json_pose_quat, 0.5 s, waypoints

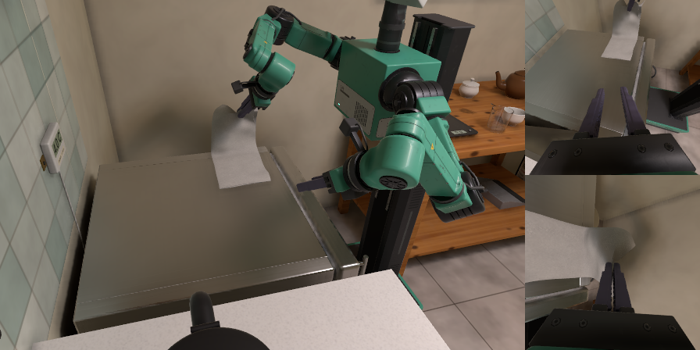R 440 -84 143, 27 -63 -73, 0 -76 65, 3. L 389 334 164, 27 -74 -62, -94 -34 0, 30. Camera 658 911 598, -23 -80 -55, -96 26 2
{"right": {"position": [0.440, -0.084, 0.143], "rotation": [0.346, 0.928, 0.047, 0.128], "gripper": 0.003}, "left": {"position": [0.389, 0.334, 0.164], "rotation": [0.250, 0.737, -0.516, 0.359], "gripper": 0.030}}

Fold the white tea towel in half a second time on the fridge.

{"right": {"position": [0.440, 0.008, 0.120], "rotation": [0.373, 0.917, 0.051, 0.131], "gripper": 0.000}, "left": {"position": [0.389, 0.335, 0.164], "rotation": [0.250, 0.736, -0.515, 0.360]}}
